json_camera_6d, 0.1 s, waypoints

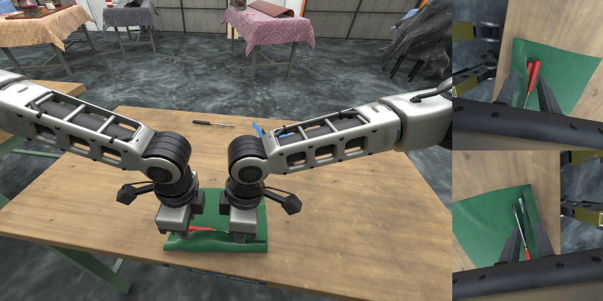R 32 180 425, -1 79 61, -9 60 -79, 24. L -86 164 421, 0 73 68, 10 -68 73, 34. Base. Camera 1320, 0 -73 -68
{"right": {"position": [0.032, 0.180, 0.425], "rotation": [0.996, 0.065, -0.069, -0.094, 0.605, -0.791], "gripper": 0.024}, "left": {"position": [-0.086, 0.164, 0.421], "rotation": [-0.995, -0.062, 0.072, 0.095, -0.676, 0.730], "gripper": 0.034}, "base": [0.000, 0.000, 0.000]}

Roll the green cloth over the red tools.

{"right": {"position": [0.028, 0.186, 0.433], "rotation": [0.995, 0.068, -0.066, -0.093, 0.569, -0.817], "gripper": 0.019}, "left": {"position": [-0.090, 0.162, 0.420], "rotation": [-0.995, -0.062, 0.071, 0.095, -0.677, 0.730], "gripper": 0.034}, "base": [0.000, 0.000, 0.000]}
